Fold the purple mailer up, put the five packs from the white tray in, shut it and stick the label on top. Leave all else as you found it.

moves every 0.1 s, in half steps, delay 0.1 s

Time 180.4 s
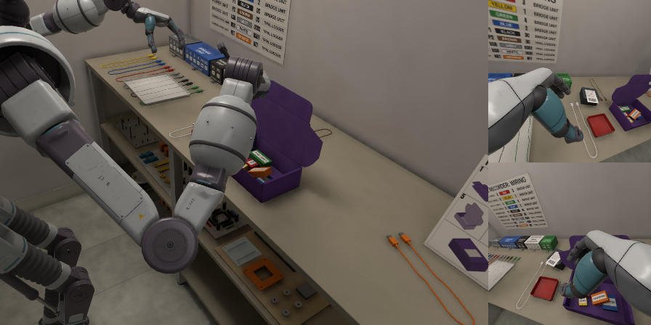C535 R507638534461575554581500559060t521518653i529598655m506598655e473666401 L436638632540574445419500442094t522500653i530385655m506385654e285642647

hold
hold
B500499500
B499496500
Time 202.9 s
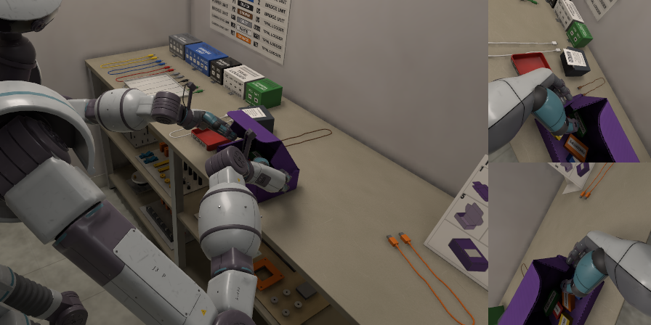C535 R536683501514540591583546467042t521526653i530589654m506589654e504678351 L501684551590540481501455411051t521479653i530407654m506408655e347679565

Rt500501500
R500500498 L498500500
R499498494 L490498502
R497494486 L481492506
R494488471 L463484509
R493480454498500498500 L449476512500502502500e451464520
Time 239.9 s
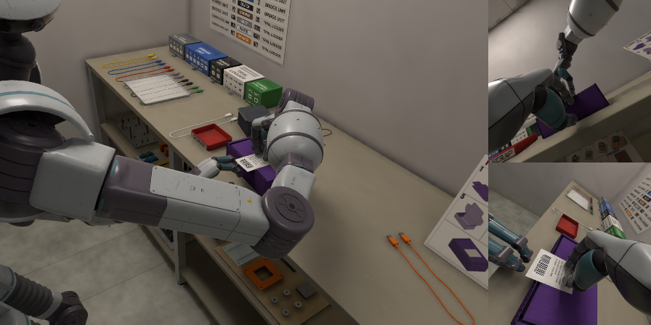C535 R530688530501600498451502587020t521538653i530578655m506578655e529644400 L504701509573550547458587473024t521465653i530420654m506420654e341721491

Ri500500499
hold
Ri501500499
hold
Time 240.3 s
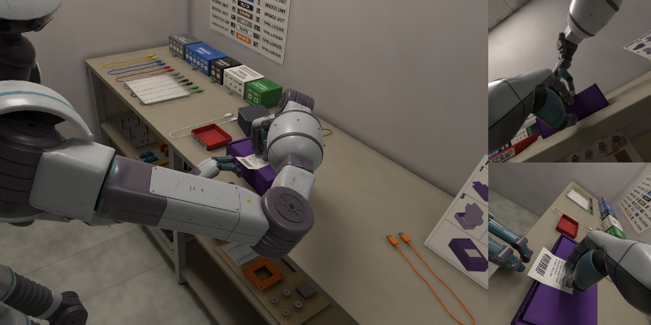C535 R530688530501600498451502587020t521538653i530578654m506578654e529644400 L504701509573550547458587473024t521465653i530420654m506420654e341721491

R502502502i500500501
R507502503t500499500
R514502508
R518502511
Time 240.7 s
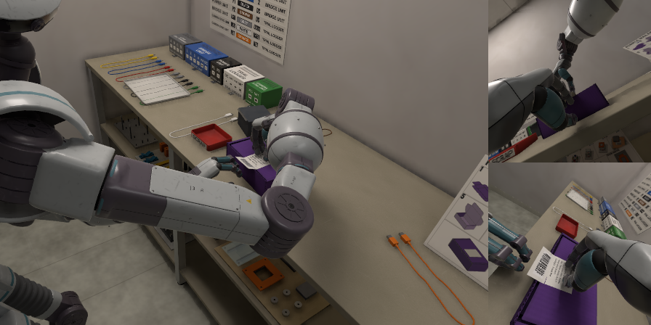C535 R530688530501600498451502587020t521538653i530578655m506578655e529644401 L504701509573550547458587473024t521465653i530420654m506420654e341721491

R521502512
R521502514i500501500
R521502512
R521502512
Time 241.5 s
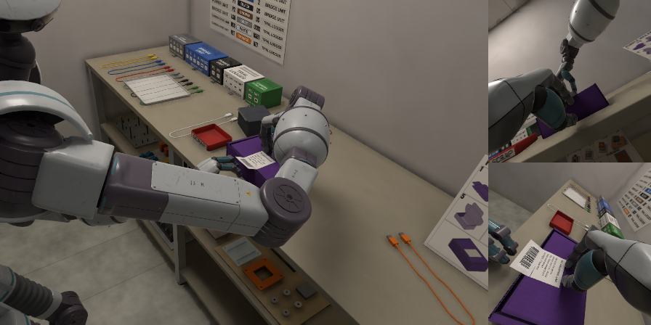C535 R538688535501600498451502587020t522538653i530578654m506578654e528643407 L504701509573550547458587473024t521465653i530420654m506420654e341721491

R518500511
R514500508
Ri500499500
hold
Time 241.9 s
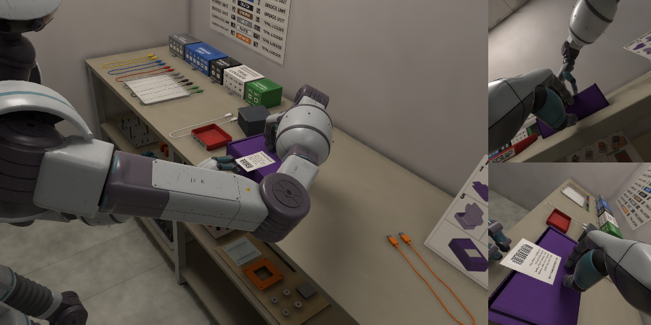C535 R541688536501600498451502587020t522538653i530579654m506578654e528643410 L504701509573550547458587473024t521465653i530420654m506420654e341721491

hold
R502502502 L500494502t500503500i500497500m500496500
R502504502 L501486504t500506500i500494500m500494500
R502508502e500496502 L502472510500498500500t500505500
R504510501i500501500 L505464513500496500500
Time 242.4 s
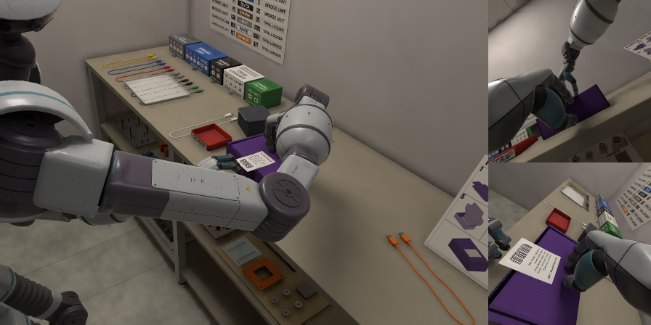C535 R541688537501600498451502587019t522538653i530578654m506578654e527643410 L504699509573550547458587473030t521467653i530417654m506417654e342721492

R504514501 L511464516
R507516503t499499500 L520476519
R507518503i500501501 L529488521500498500500
R507520503 L531498523e532500516
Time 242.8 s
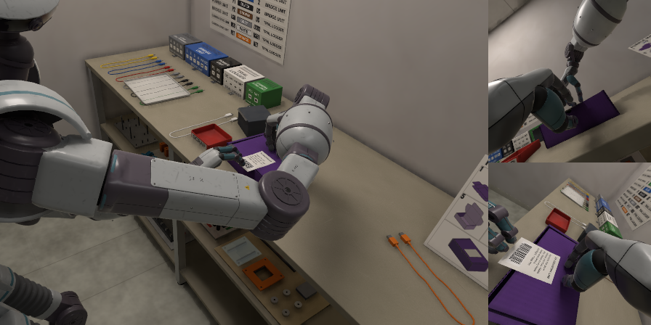C535 R542688537501600498451502587019t522538653i530578654m506578654e527642411 L506693512572550548459587472036t521470653i530414654m506414654e346721493

L532500520
Rt497500500i499503501 L530500521
Rm499502501 L523502516
L516502511
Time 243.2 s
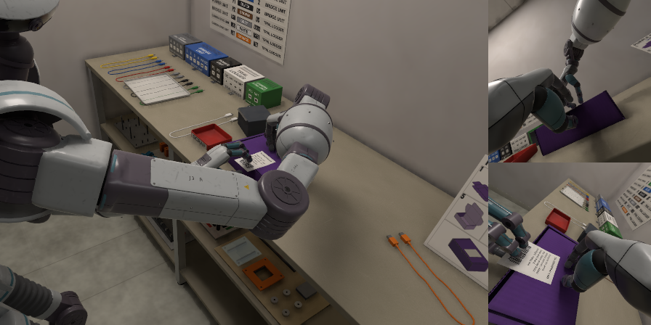C535 R542688537501600498451502587019t523537653i530576654m506577654e527642411 L512692516572550549459587472036t521470653i530414654m506414654e352721496

Ri499504501 L509504506
Rt496501499m500502501
Ri500504501
hold
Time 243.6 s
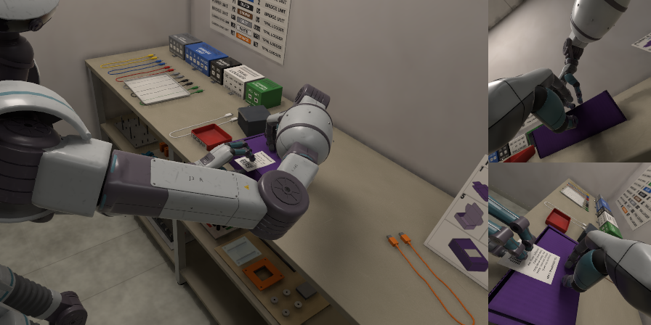C535 R542688537501600498451502587019t522537653i529577654m505578654e527642411 L514692517572550549459587472036t521470653i530414654m506414654e353721496

Ri500505501
Rm500503501
Rt500499501 L505502503
Ri500506502 L505504505
Rm500503502
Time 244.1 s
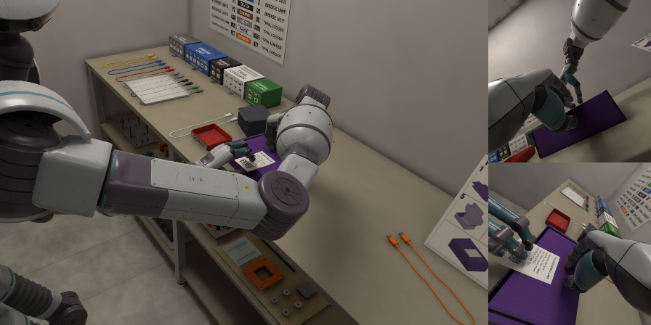C535 R542688537501600499451501587018t520539653i530577654m506578654e527642411 L514692518572550549459587472036t521470653i530414654m506414654e353721496

Rt500498501
hold
Rt501497501
hold
Ri500506501 L504500501t500496500i500502500m500503500
L504500501498500502500t500495500i500504500m500504500
Rt501496500i500507501 L504498501t500495500m500504500
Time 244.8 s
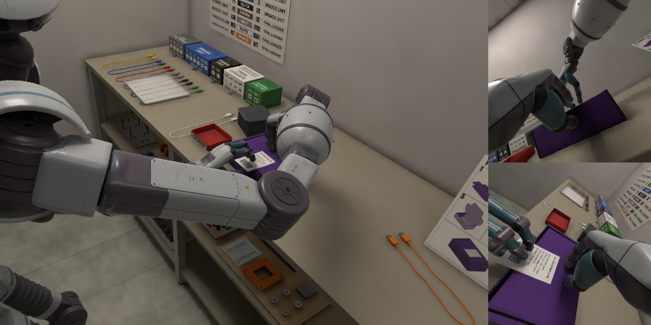C535 R542688537501600499451502587018t520539653i530577654m506578654e527642411 L514692518572550549459587472035t521469653i530414654m506414654e354721496

Rt501496500 L504500501t500496500i500504500m500504500
Ri499506502 Lt500497500i500504500m500504500
Lt500497500i500504500m500504500
Rt501497501 Lt500497500i500504500m500504500
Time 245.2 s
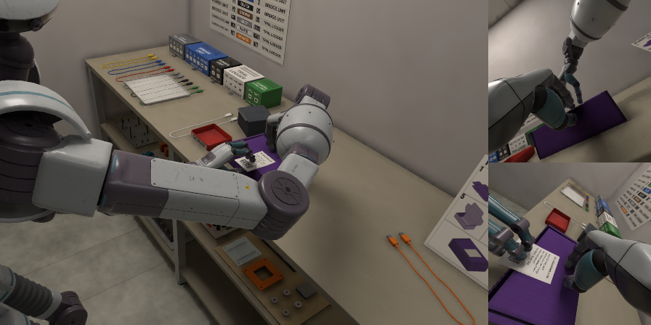C535 R542688537501600499451502587020t521537653i530578654m506578654e527642411 L514692518572550548458586472024t521464653i530419654m506420654e354721496

Rt500500501 Lt500496500i500504500m500504500
Rt500502500m500503501 Li500504500m500504500
Lt500496500i500504500m500504500
Rt500502499i500506501 Lt500496500i500504500m500504500
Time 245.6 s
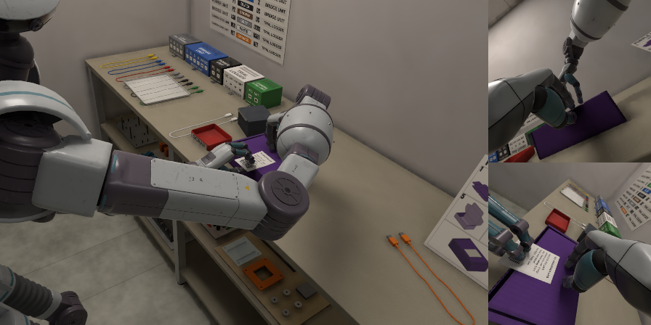C535 R542688537501600499451501587022t522536654i530578655m506579655e527642411 L514692517572550548458586472015t522460653i530424654m506425654e354721496

Lt500496500i500504500m500505500
Rt500502499 Lt500496500i500505500m500505500
Rt500501500 Lt500496500i500505500m500505500
Lt499496500i500505500m500505500
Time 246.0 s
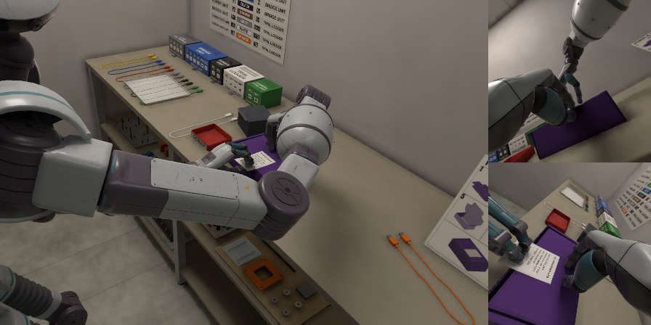C535 R542688537501600499451501587020t522538653i530578654m506578654e527642411 L514692518572550548458586472005t522455653i530429655m506430654e354721496

Lt499496500i500505500m500504500
Rt500499501 Lt500496500m500500499
Lt500499499i500502499m500502499
Rt499499500 Lt501494498i500504498m500503499
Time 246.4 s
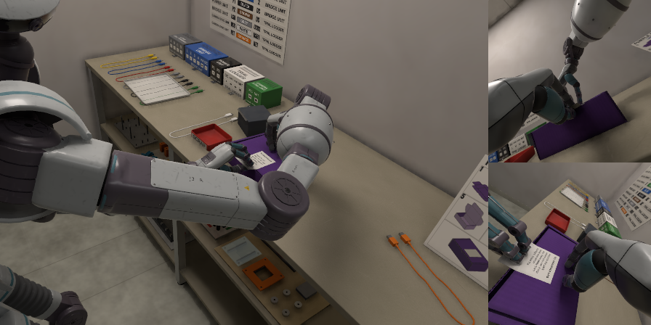C535 R542688537501600499451501587019t522539653i530578654m506578654e527642411 L514692517572550548458586472000t521452654i530433655m506433655e354721496

Rt499498500m499502501 Lt501490496i500507497m500505498
Lt501489496
Li499508497
Ri500506502
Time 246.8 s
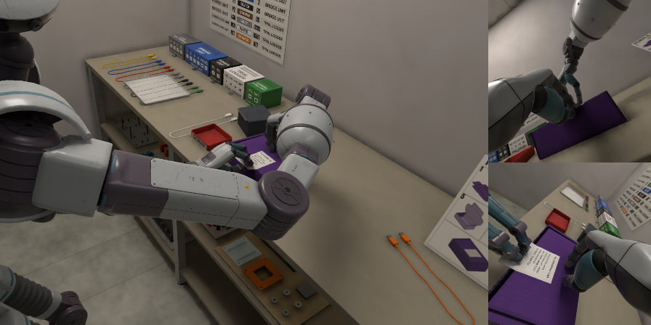C535 R542688537501600499451501587020t522538653i530578654m506578654e527642411 L514692518572550548458586472000t522451653i530434655m505434654e354721496

hold
Rt499498501
hold
Rm500502501
L503500504
Rm501502501 L503498504
Rt499498500 L503494504
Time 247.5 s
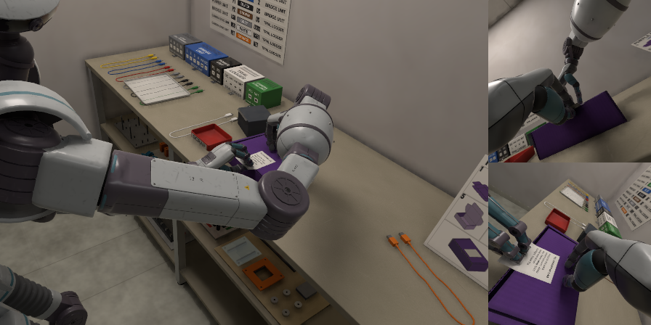C535 R542688537501600499451501587020t521538654i530578655m505579655e527642411 L514692518572550548458586472000t521451652i529434654m505434654e354721496

Rm501501501 L503492504
Rm500501501 L505488503
L505490505
L505490505
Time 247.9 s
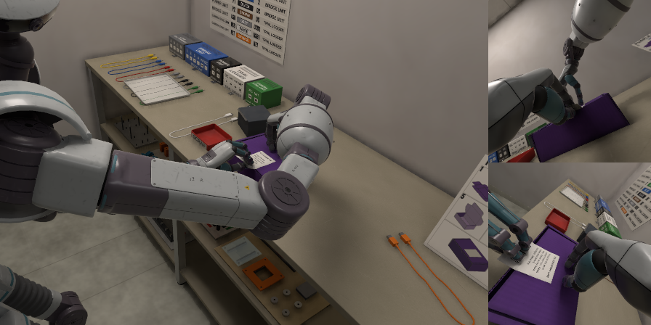C535 R542688537501600499451501587020t521537653i530578655m506579655e527642411 L515690518572550548458586472000t521450652i529435654m505434654e355720497

Rt500499500i500506501 L505490505t501493498i500505498m501504499
L507490505t501494498m501503499
L509492504i500504499
L509492504
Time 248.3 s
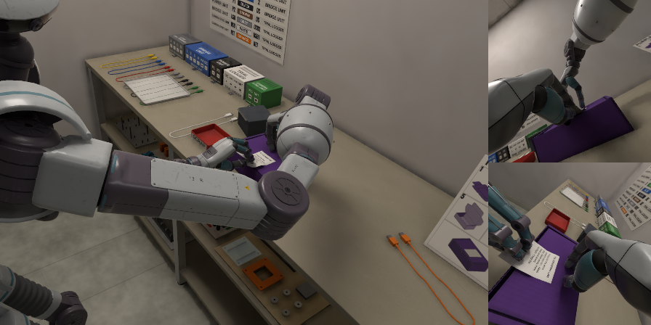C535 R542688537501600499451501587021t521537653i530578655m506578655e527642411 L515687518572550548458586472000t521450652i529435654m506434654e357720498

Rt500499500 L509492506
L507492507
L507492505e507498515
L507490505e509496515
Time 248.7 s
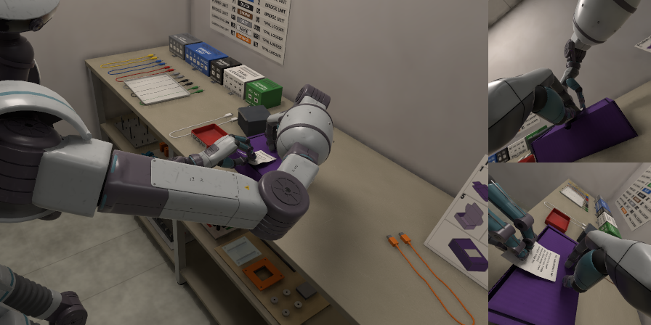C535 R542688537501600499451501587021t521537653i530578655m506578655e527642411 L516685519572551548458586472000t521450652i529435655m506435654e359720499

L507492505e508498511
Rt500500499m499501501 L509492504e509498504
Rt500501500 L509494504e509498504
L509492506e509498504
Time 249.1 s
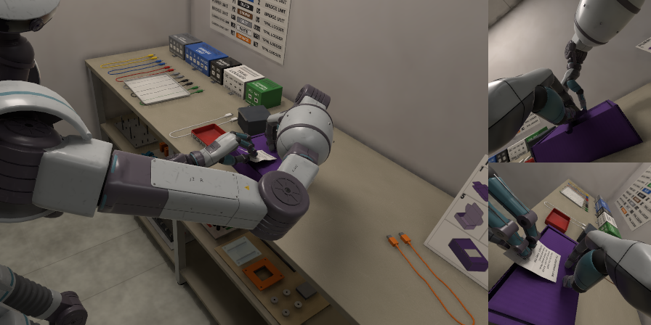C535 R542688537501600499451501587021t521537653i530578654m506578655e527642411 L517683520572551548458586472000t521450652i529435655m506435654e360719501

L509494506
Ri499507502 L509492506
L509492506
L507492505
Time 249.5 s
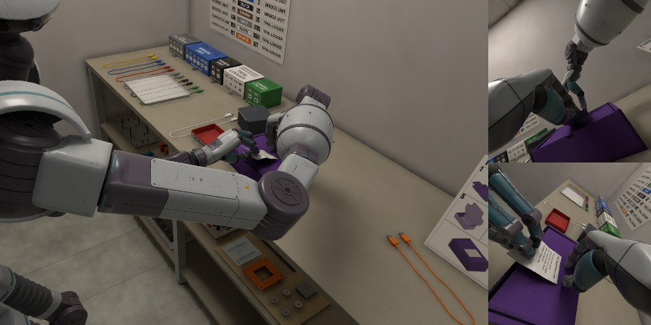C535 R542688537501600499451501587020t521538653i530578655m505578655e527642411 L519681520572550548458586472000t521450652i529435655m506435654e362719502

Ri500507501 L507492505
Rm501502500 L509492506
L509492506
L509494506
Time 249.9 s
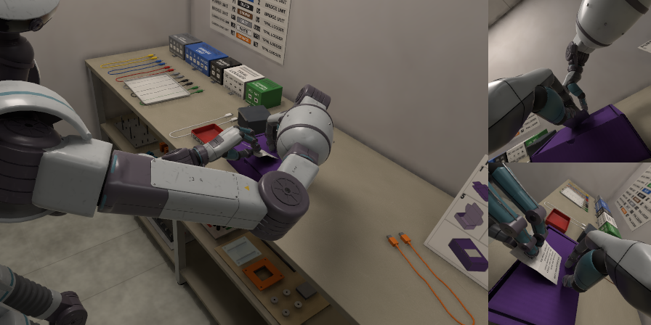C535 R542688537501600499451501587020t521538653i530579654m505578654e527642411 L520679521572550548458586472000t521450652i529435655m506435654e364719503

Rm500501501 L507494505
Ri500505502 L505496505
Rt500499500 L505498503
hold
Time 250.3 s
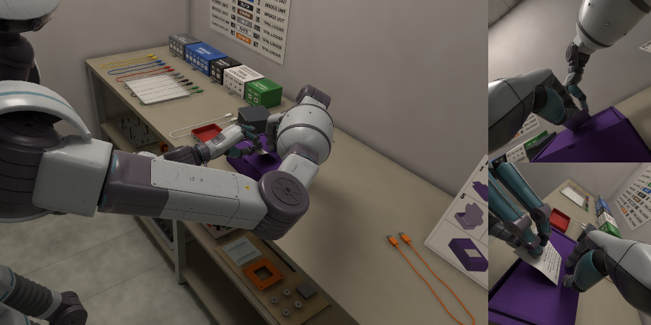C535 R542688537501600499451501587020t521538653i530579654m506579654e527642411 L521677522572550548458586472000t521450652i529435655m506435654e366718503

Rm500501501
Lt502494499i500505498m500501500
hold
hold
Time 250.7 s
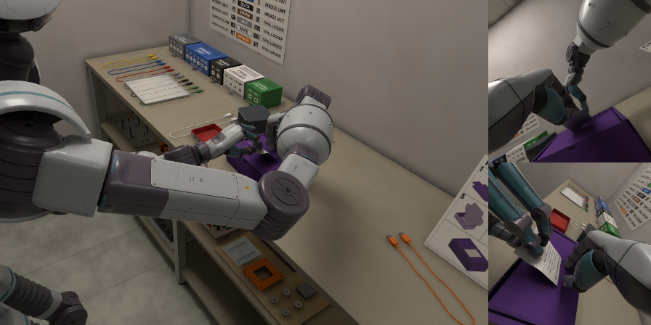C535 R542688537501600499451501587020t521538653i530578655m506578655e527642411 L521677522572550548458586472000t521450652i529435654m506435654e366718503

L503500504
L505498503
L505494505
L507494505
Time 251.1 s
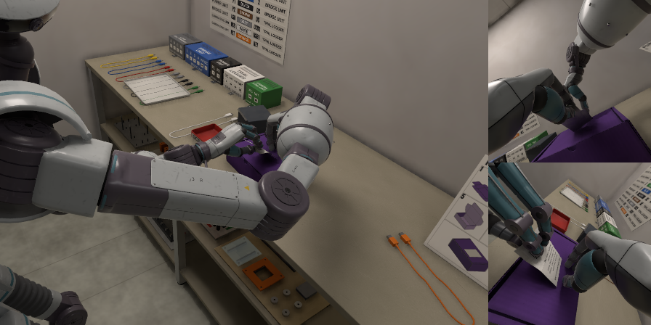C535 R542688537501600499451501587020t521538653i530578655m506578655e527642411 L521676522572550548458586472000t521450653i530435654m506435655e366718504

L507492505
L507492505
Rm499501500 L507490505
L507490505
